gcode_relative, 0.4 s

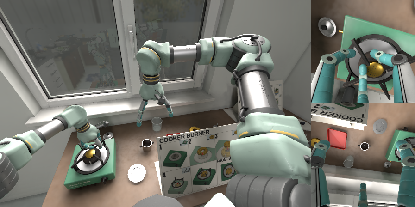R 455 -276 347, 0 0 -100, 66 75 0, 142, tips 0 -82 147, 71 41 147, -71 41 147. L 625 -28 123, 6 -12 -99, -91 -42 0, 36, tips 0 26 147, 23 -13 147, -22 -13 147. Base. Head -34 35. Camera 100 -52 698, 67 -46 -58, -56 -83 0

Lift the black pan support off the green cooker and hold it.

T2 G91 G1 X0.0 Y0.0 Z0.0 A0.0 B0.0 C0.0 S19.7
T2 M100 (thumb) 0.0 -6.5 0.0
T2 M100 (index) -6.2 3.6 0.0
T2 M100 (middle) 6.6 4.0 -0.1
